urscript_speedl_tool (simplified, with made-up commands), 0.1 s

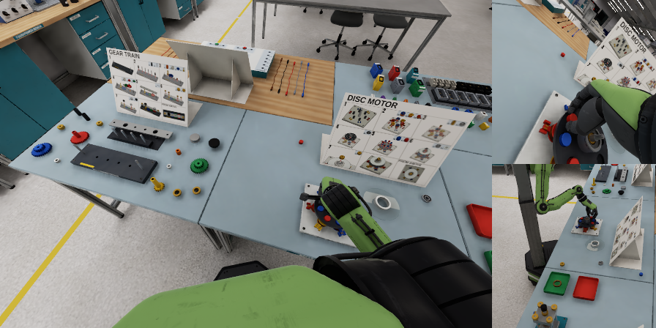R 273 627 273, 10 99 -4, 38 0 92, 16, tips 15 32 125, 24 61 125, 6 64 126, -10 43 56. Base. Head -10 56. Camera 694, 0 83 56, 100 0 0

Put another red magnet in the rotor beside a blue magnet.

speedl(in_tool([0.000, 0.000, 0.000, 0.00, 0.00, 0.00]), a=5)
rq_move(193)
set_thumb([0.000, 0.000, 0.000])
set_index([0.000, 0.000, 0.000])
set_middle([0.000, 0.000, 0.000])
set_ring([0.000, 0.000, 0.000])
set_base([0.000, 0.000, 0.00])
set_head([0.00, 0.00])
